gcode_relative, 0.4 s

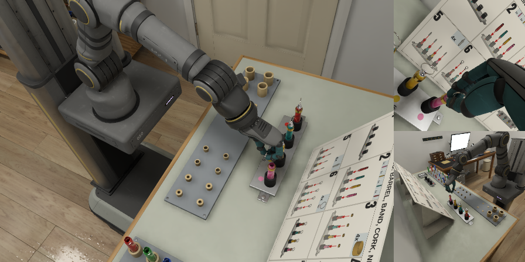R 575 -28 976, -1 0 -100, 100 2 -1, 0, tips 13 33 104, 20 43 105, 6 46 105. Base. Camera 731 -416 1636, -39 45 -80, 84 53 -12

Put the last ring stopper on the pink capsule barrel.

G91 G1 X5.2 Y-3.5 Z-5.4 A0.0 B0.3 C-2.0 S0.0
M100 (thumb) -0.9 -2.1 1.2
M100 (index) 0.7 1.5 0.4
